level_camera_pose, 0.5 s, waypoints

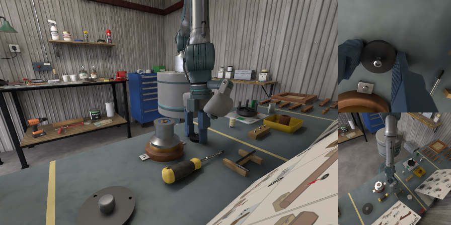R 103 230 441, 6 100 -8, 59 -10 -80, 45. Base. Camera 1103, 0 30 95, 100 1 0
R526558360506600492559490420045 B500500500

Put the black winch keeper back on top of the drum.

R524536359506600492559491419036
